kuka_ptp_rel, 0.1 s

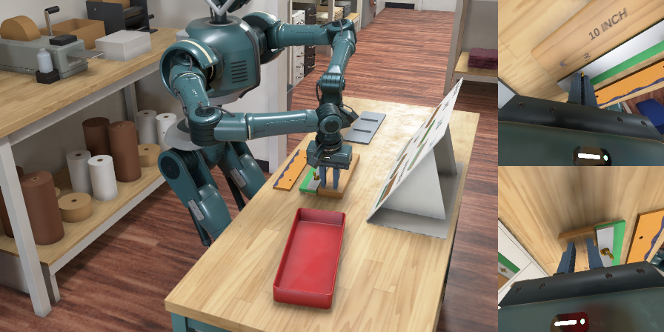R joints 78 48 -78 85 -87 86 116, 516 -243 38, -3 21 -98, -99 -16 0, 22. L joints 99 0 -106 79 -78 76 41, 442 -72 45, 0 0 -100, -59 -81 0, 3. Torso joints 361. Base. Camera 991 -1451 760, -46 76 -46, 86 50 -3

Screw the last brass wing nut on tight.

L: PTP_REL {A1 0.04, A2 0.05, A3 0.02, A4 0.12, A5 0.00, A6 0.01, A7 0.06}
L: GRIP(0.0)
